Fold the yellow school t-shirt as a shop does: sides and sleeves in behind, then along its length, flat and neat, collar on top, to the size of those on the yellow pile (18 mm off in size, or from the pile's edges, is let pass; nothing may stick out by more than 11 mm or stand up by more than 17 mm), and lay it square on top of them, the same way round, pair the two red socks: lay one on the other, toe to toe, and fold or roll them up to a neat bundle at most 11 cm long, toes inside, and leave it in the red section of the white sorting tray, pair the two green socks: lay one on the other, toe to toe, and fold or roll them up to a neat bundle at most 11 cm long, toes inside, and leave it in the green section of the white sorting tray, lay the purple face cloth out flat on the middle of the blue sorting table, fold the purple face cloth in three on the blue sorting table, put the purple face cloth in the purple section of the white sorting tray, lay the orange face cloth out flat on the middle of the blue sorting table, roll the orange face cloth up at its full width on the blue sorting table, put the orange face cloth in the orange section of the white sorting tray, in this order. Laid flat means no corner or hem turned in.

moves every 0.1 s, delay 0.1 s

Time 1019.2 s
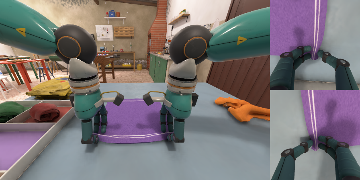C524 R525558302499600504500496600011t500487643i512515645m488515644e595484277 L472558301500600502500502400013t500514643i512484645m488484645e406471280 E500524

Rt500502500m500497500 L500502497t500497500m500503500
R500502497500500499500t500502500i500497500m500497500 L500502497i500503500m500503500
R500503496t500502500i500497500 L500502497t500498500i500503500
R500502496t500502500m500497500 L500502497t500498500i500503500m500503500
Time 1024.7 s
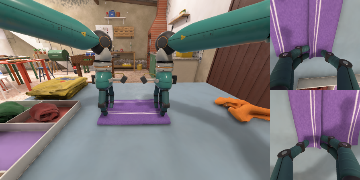C524 R526554329500600491500509600033t500475646i512524647m488524647e579482284 L473554329500600491500491400033t500526646i512476647m488476647e421474285 E500524

R500489502505500500500 L499490502505500500500i500499500
R500487503504500500500 L499488503505500500500
R500486507504500500500 L499487505504500500500
R500486509503500500500 L500486508
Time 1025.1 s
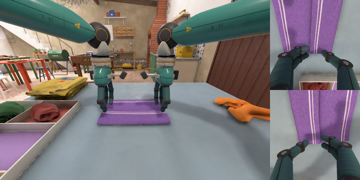C524 R526550331500600497500503600034t500474646i512525647m488525647e581480283 L472550331499600498501498400034t500526645i512475647m488475647e418471285 E500524

R500489511 L501489509501500500500
R500491511 L501492509
R500495507 L500496506
hold
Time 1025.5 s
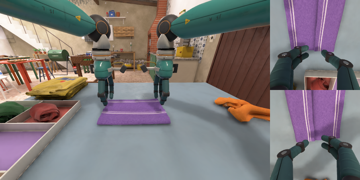C524 R526545335500600499500501600034t500474646i512525647m488525647e579477284 L472545334499600499501499400034t500526645i512475647m488475647e420469285 E500524

hold
hold
B502500501
L500500501 B508499503
B511499504
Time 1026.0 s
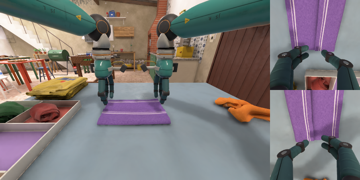C524 R526545335500600499500501600034t500474646i512525647m488525647e579477285 L472545335499600499501499400034t500526645i512475647m488475647e420469286 E500524

B508500503
hold
hold
L500498497
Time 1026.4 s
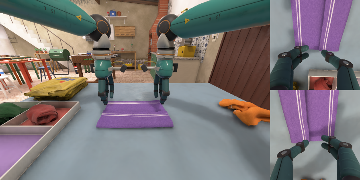C524 R526545335500600499500501600034t500474646i512525647m488525647e579477284 L472545335499600499501499400034t500526645i512475647m488475647e420469285 E500524

hold
hold
hold
hold
